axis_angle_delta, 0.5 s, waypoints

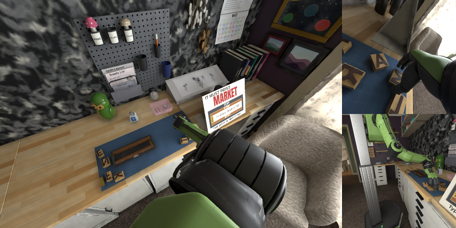R 311 -505 779, 0 0 -100, -47 -88 0, 62, tips 15 8 124, 24 85 126, 7 85 125, -10 40 66. Base. Head -48 50. Camera 102 -58 1561, 43 -48 -77, -74 -67 0

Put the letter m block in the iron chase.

position: 0.0 0.1 -0.9; gripper: 6.2; thumb: 0.0 0.0 0.0; index: 0.0 0.0 0.0; middle: 0.0 0.0 0.0; ring: 0.0 0.0 0.0
base: 0.0 0.0 0.0
